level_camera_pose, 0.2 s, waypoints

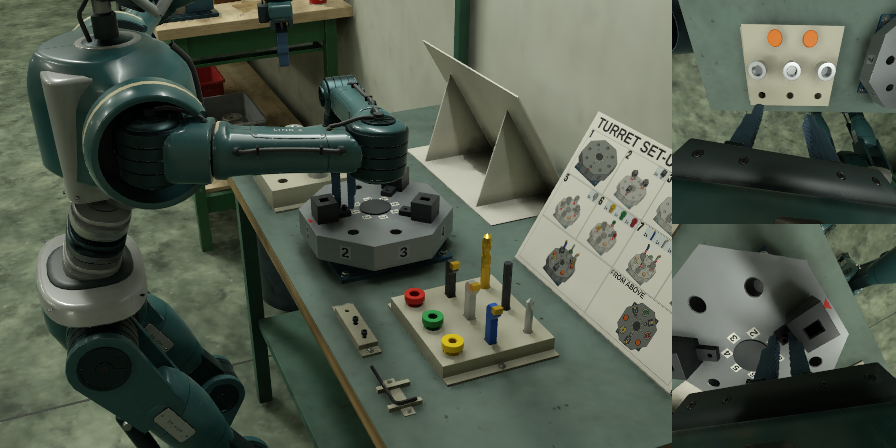R -12 691 1373, 0 100 0, -100 0 9, 14. L -134 516 1723, 0 100 0, 12 0 -99, 54. Base. Camera 798, -2 47 88, 100 4 0
R497673593500600500400500509014 L466629681500600500512500401054 B500500500

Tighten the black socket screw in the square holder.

hold
